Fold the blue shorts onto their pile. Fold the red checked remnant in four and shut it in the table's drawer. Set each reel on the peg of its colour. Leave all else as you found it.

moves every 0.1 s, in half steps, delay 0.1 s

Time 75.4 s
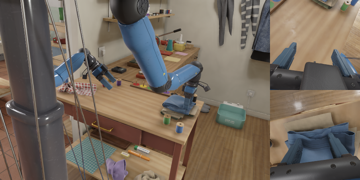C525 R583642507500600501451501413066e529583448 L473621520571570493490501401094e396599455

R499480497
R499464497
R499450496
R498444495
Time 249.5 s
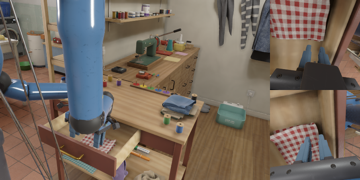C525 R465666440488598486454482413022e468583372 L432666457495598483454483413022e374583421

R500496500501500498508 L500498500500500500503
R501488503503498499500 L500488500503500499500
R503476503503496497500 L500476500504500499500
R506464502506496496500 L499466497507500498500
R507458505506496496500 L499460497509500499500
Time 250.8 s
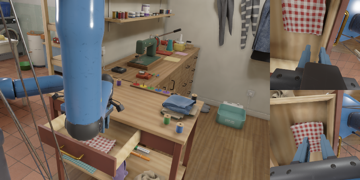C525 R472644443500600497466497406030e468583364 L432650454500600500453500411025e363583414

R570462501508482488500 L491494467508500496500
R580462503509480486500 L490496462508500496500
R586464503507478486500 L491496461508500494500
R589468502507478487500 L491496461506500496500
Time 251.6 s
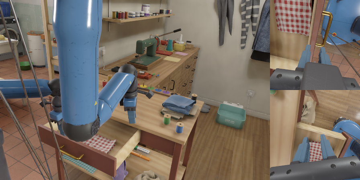C525 R508629443516598511498512401030e466583366 L428649438506599512453513413025e347579414

R575496510498482487500 L498526470503500499500
R574500513498482489500 L497534471503500499500
R575504516498482489500 L497540478501500498500
R579504517496482488500 L499538485
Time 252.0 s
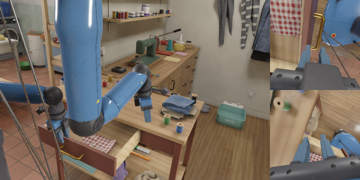C525 R523628445522597513511510401030e469583370 L428654432507599514453515413025e346579417

R578504519495484490500 L500534494
R577506521495484490500 L502532501
R574508520496484488500 L503530503
R569506520498484489500 L503528503
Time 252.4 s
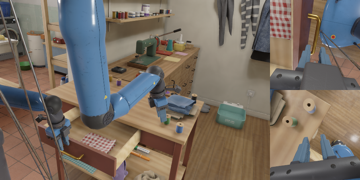C525 R540629450528595513525506403030e475582379 L427663430507599514453516413025e347580418

R562504518497486490500 L501522504
R554504515496488492500 L501516503
R542504513498492495500
R529502508499494496500 L502502501
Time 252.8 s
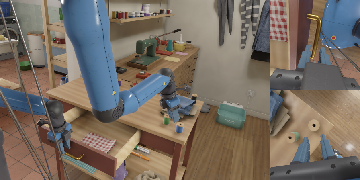C525 R554631453533593513536501407030e482581385 L428668431507599513453515413025e349580418

R515500505
hold
hold
hold
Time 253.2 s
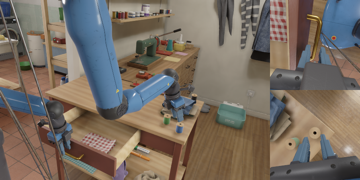C525 R558631455534593514538500408030e484580387 L428668431508599513453515413025e350580418

hold
R502502501500500500524 L500502500
R504504501 L500506500
R508506503 L499510502
R508508503 L499514502
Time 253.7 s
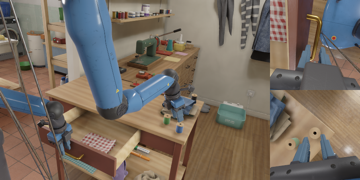C525 R558632455534593514538500408030e484580387 L428669431508599513453515413025e350580418

R509512503 L502514501
R509518503 L502514501
R511526504 L499516502
R511532504 L499516502
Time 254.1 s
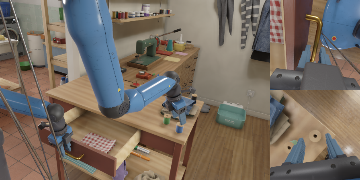C525 R560634456534593514538500408054e486579389 L428672431508599513453515413025e351581418

R511534504 L502514501
R511532504 L500512500
R509526503 L500508500
R506518502 L500506500
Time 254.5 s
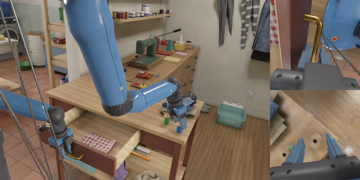C525 R563642457534593514538500408054e488578391 L428675432507599513453515413025e353581418

R502510501 L500504500
hold
hold
hold
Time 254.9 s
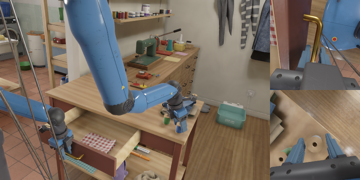C525 R564645457534593514538500408054e489578391 L428676432508599513453515413025e353581418

R500498500500500500495 L500500500500500500495
hold
R500500500500500500495 L500500500500500500495
hold
R500500500500500500495 L500498500500500500495
L500498500500500500495
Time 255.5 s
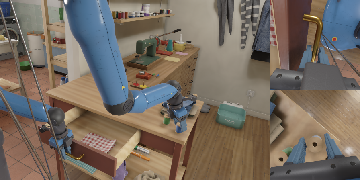C525 R564645457534593514538500408049e489578391 L428676432508599513453515413020e353581418

hold
L498500499500500500495
L498500499500500500495
L498500499500500500496
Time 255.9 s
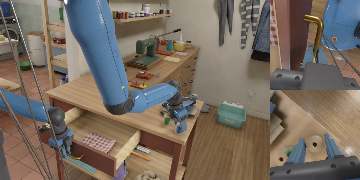C525 R564645457534593514538500408049e489578392 L429676432508599514454516413013e353581418

R500498500500500500495
L498500499502500501496
R500500500500500500495
hold
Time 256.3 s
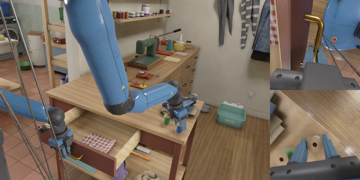C525 R564645457534593514538500408035e489578392 L429676432508599514455516412012e353581418

R500500500500500500495
hold
R498500499500500500495
R498500499500500500504
hold
R500500500
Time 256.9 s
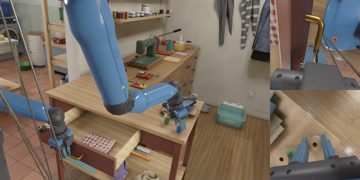C525 R564645457534593514538500408035e489578392 L429676432508599514455516412012e353581418

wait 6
R500490500 L504500508502502501500
R500480500 L509500518503502499500
R500470500 L513500528508502496500
R500464500 L518500534510502495500
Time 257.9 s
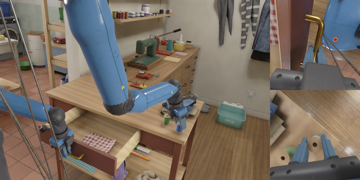C525 R564642457534593514538500408035e489578391 L429676433508599515455517412012e354581417

R499462502 L521500542510504495500
R501462503 L524500547511504493500
R501462503 L526500547511502493500
R499466502 L526500547513502494500
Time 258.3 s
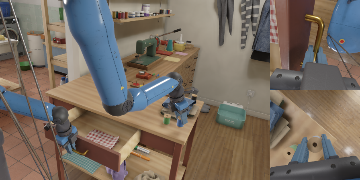C525 R564634457534593514538500408035e488578391 L433676441511597522455524414012e357582417

R499474502 L525498549513504494500
R499482502 L526498547511502493500
R499488504 L524498545511502493500
R493494508500498500500 L523498544510504495500
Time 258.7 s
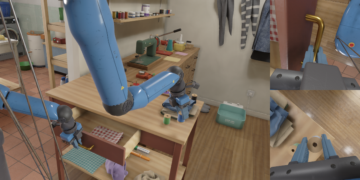C525 R564628457534593514538500408035e489578391 L438676451515594529457533416012e361583417

R486496514500496500500 L521498542510504495500
R479496518500496500500 L520498539510502495500
R472496524500494500500 L521498537508502496500
R467498528500492500500 L521498537508502496500
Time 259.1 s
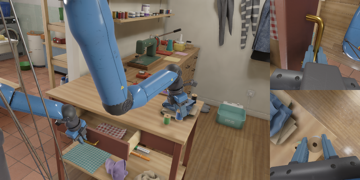C525 R561627460534593515540500408035e488578392 L443676459518592535458540418012e366583417

R463498533500492500500 L521498537508502494500
R459498537500490500500 L521498537508504494500
R456498540500488500500 L521498537510502497500
R453498543500488500500 L520498535510502497500
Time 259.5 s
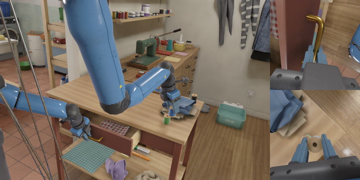C525 R553627467533593517546500411035e486578393 L447676467521589540459545421012e370583419

R450498544500490500500 L520498535508502496500
R448498545500490500500 L520498535506504496500
R448498545499488502500 L518498532505504498500
R450498546501486503500 L517498529505502498500
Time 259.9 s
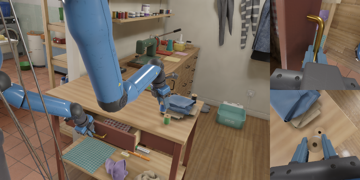C525 R540626478532593520554499416035e483578397 L451676475524586545461551423012e376583421

R450500546502488501500 L516498527
R449500543500488500500 L516498527503502499500
R451498542500488500500 L515498524
R456498542500490500500 L513498522
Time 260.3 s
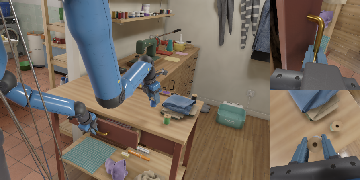C525 R530626486530593522561500421035e481577400 L454676481525585546461552424012e380583423

R459498538500490500500 L513498522
R461500533501490503500 L513498522
R467500528501492503500 L513498517
R472500524500494500500 L510498514
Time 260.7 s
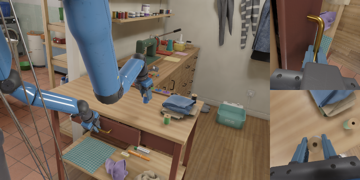C525 R521626495528593525567500426035e480576404 L456676485525585547461553424012e383582425

R478498520500496500500 L507498511
R485498514500496500500 L506498508
R492500506 L506498506
R497500501 L507498505
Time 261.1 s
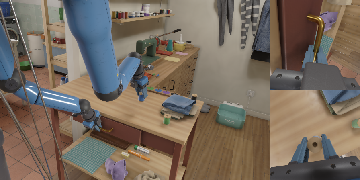C525 R516625499527593526570500428035e479574407 L458676488525585547461553424012e385582427

L505498504
hold
L504498501
hold
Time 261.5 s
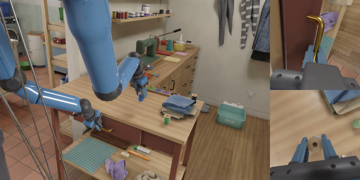C525 R516625499526593526570500429035e479574407 L458676489525585547461553424012e386582427

hold
L504498501502502501514
hold
hold
hold
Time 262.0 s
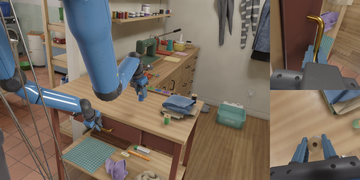C525 R516625499527593526570500429035e479574407 L459675489525585547461553425020e386582427

hold
hold
L499500497
L497500497
L497500497
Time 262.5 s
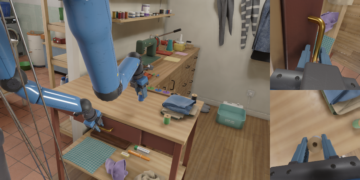C525 R516626499526593526570500429035e479574407 L459676489525585547460553425026e386582427

hold
L498496495
L495490490
L493482485
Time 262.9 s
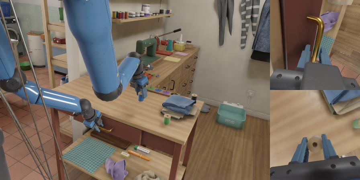C525 R516626499526593526570500429035e479574407 L458675488525585547460553425026e386582427

L490472481
L488466481
L490464481
L490462486
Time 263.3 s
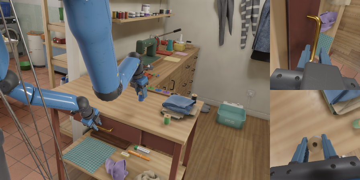C525 R516626499526593526570500429035e479574407 L456669484525585547460553425026e377583422

L490462492499502502500
L486462497500506506500
L481458500499510508500
L476456502499512510500
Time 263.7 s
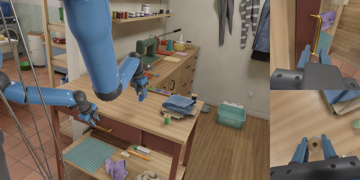C525 R516626499526593526570500429035e479574407 L454661482524585546458552426026e373583420

R499498502 L473454505500514513500
R498498506 L470456506499516515500
R497500509 L469458508499518515500
R497500514500498500500 L468464512501518515500
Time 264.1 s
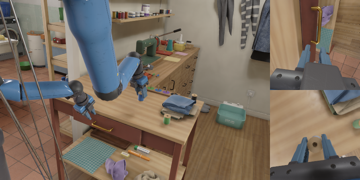C525 R515625500526593526570500429035e479574408 L448651483521588543445547431026e369583417

R497500516 L470468513501518515500
R495498520500498500500 L471472517499518515500
R495498521500496500500 L471476522500518513500
R496498522 L472480530502520513500
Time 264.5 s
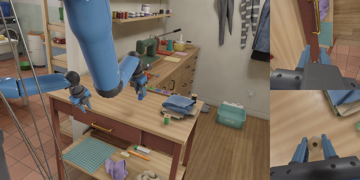C525 R515626504526593526571500430035e479572412 L440643487517590540430539441026e367583415

R496500524500498500500 L471480539503522516500
R495500526500498500500 L474480548503522516500
R495498526502496501500 L474480556503524516500
R493498525 L473482563502526518500
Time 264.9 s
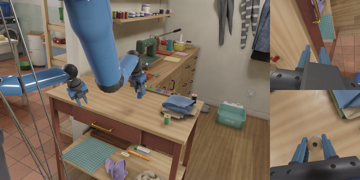C525 R514626509526593526572500431035e479570416 L435640494514591539418533453026e369583416

R493498527500496500500 L474482567502526518500
R494500528 L475482572502526518500
R494500528500496500500 L476484572502526518500
R493500525 L476486572502526518500
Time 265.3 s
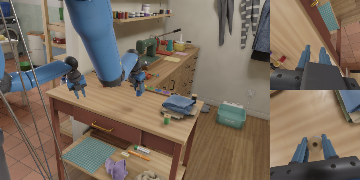C525 R512626515525593527574500433035e480565422 L429635511509592537406520473026e377583426

R494498523500498500500 L479486571501524515500
R496498522500498500500 L480486567502522513500
R496498522500496500500 L482486564504522514500
R495498520 L484488556502520513500
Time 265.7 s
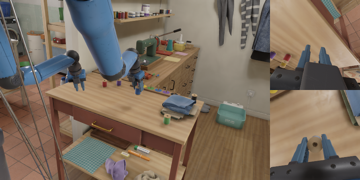C525 R511626521524593528576500435035e480561427 L424633527506593537401510491026e382581437

R495498515 L486490550500516511500
R498498512502498501500 L488492540501512509500
R499500508 L492494529502510507500
R498500506 L494494517502508505500
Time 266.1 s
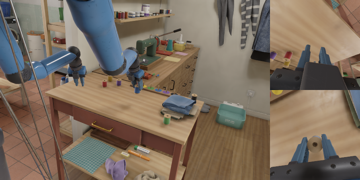C525 R510626524524593528577500436035e481559430 L421631536503593537400502502026e384579443

L495496507
L499498502
hold
hold
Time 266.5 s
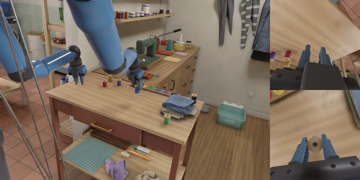C525 R510626525523593529577500436035e481559430 L421630539502593538400500506026e385579445

B502500500
B505499500
B509498500
B514496500
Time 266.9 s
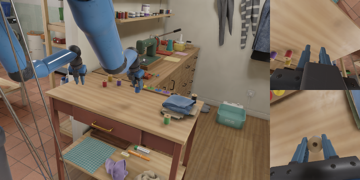C525 R511625525523593529577500436035e481559431 L421630539502593538400500505026e385579445

B519495499
B522494499
B525494500
B529493500
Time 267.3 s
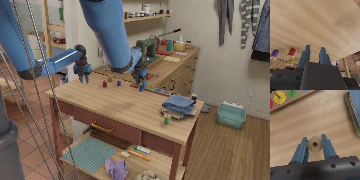C525 R517626532523593529577500436035e487559437 L428630546502593538400500506026e391579451

R500498500 B531493499
B531492499
B532492500
B532492500
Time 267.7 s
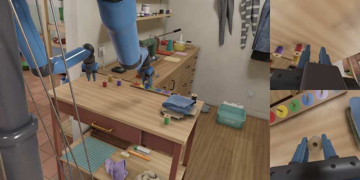C525 R527626542523593528577500436035e496559447 L437630557502593538400500506026e400579461

B531493499
B529493499
B526493500
B523494500
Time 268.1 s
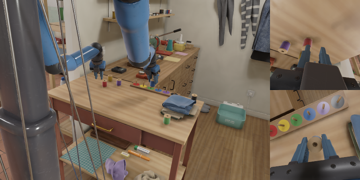C525 R536626553523593528577500436035e505559457 L447630567502593538400500506026e409579472

B520495499
B516496499
B511497500
B506499500
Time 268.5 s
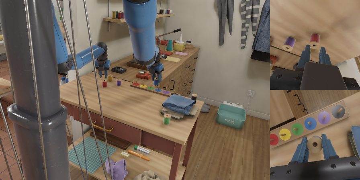C525 R542626559523593528577500436035e511559464 L453631573502593538400500506026e416579479

hold
hold
hold
hold
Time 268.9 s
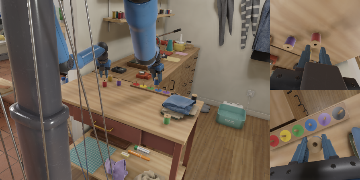C525 R543626559524593528577500436035e512559465 L453630574502593538400500506026e416579480

hold
hold
hold
hold
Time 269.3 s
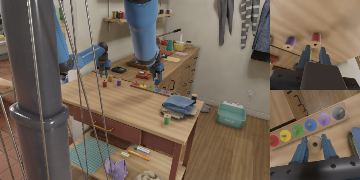C525 R543626559523593528577500436035e512559465 L453630574502593538400500506026e416579480

hold
hold
L500498500
R500498500e499512497 Le500510500
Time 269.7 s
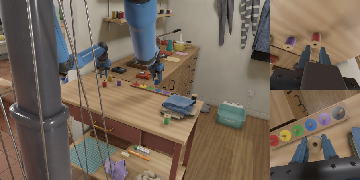C525 R543626559524593529577500436035e512559465 L453630574502593538400500506026e416579480

Re499520497 Le500518500
Re499526497 Le500522500
Re501526498 Le501524503
Re501532498 Le501528503
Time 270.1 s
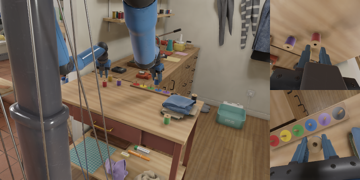C525 R543626559523593529577500436035e512562465 L453630574502593538400500506026e417582480

Re501534498 Le502532505
Re500538500 L500498500e502534505
Re500538500 Le502538505
Re501540503 Le504538508
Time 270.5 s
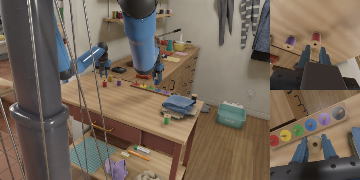C525 R543625559523593529577500436035e512570464 L453630574502593538400500506026e417589481

Re501538503 Le504538508
Re501536504 Le505536510
Re501536504 Le505536510
Re502536505 Le505536510
